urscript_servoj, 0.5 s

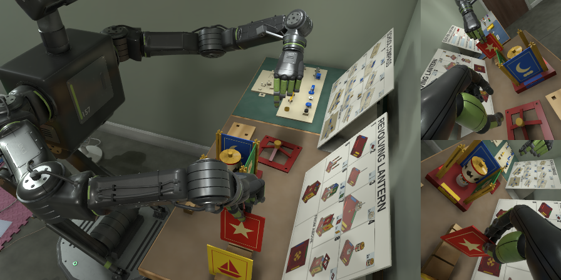R joints 94 34 -79 53 116 -79 -76, 625 -203 941, 23 0 -97, 0 100 0, 0, tips 15 40 124, 24 53 125, 6 53 125, -10 43 56, -22 42 51. L joints 86 27 -47 42 103 -98 -66, 602 190 980, 1 -21 -98, -7 98 -21, 22, tips 15 -21 124, 15 -73 125, 7 -43 74, -10 -40 66, -22 -39 59. Torso joints 294. Base. Camera 747 -643 1540, -30 70 -65, 92 38 -2
servoj([1.6387, 0.5905, -1.3738, 0.9211, 2.0194, -1.3783, -1.3216]) # right
rq_move(255) # right
set_thumb([0.015, 0.040, 0.124]) # right
set_index([0.024, 0.053, 0.125]) # right
set_middle([0.006, 0.053, 0.125]) # right
set_ring([-0.010, 0.043, 0.056]) # right
set_little([-0.022, 0.042, 0.051]) # right
servoj([1.5026, 0.4665, -0.8173, 0.7361, 1.8011, -1.7027, -1.1445]) # left
rq_move(197) # left
set_thumb([0.015, -0.021, 0.124]) # left
set_index([0.015, -0.073, 0.125]) # left
set_middle([0.007, -0.043, 0.074]) # left
set_ring([-0.010, -0.040, 0.066]) # left
set_little([-0.022, -0.039, 0.059]) # left
set_torso([0.294])
set_base([0.000, 0.000, 0.0000])

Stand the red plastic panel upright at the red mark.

servoj([1.6974, 0.5962, -1.3988, 0.9229, 2.0677, -1.3909, -1.2838]) # right
set_thumb([0.016, 0.050, 0.120]) # right
set_index([0.023, 0.047, 0.124]) # right
set_middle([0.006, 0.049, 0.123]) # right
set_ring([-0.010, 0.044, 0.056]) # right
set_little([-0.021, 0.041, 0.051]) # right
rq_move(196) # left
set_little([-0.021, -0.039, 0.060]) # left
set_base([0.000, 0.000, 0.0002])
